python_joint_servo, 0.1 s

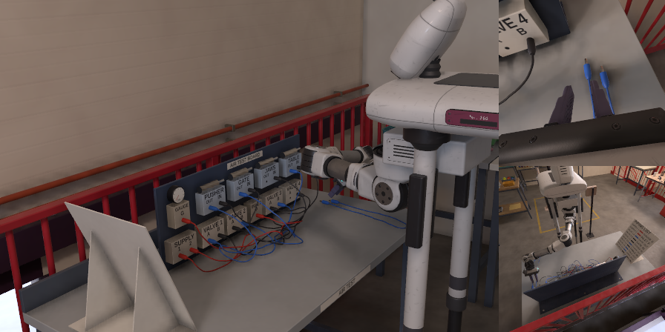R joints 16 90 103 79 128 81 -99, 723 -496 63, 64 -4 -77, -7 -100 0, 28. Torso joints 654. Base. Camera -361 1349 824, 61 -74 -29, -78 -62 -4
arm.servo_j([0.280, 1.576, 1.790, 1.386, 2.231, 1.421, -1.724])
arm.gripper.move(0.028)
torso.move(0.654)
base.move(0.000, 0.000, 0.000)

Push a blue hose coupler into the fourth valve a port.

arm.servo_j([0.295, 1.541, 1.808, 1.282, 2.251, 1.323, -1.642])
arm.gripper.move(0.021)
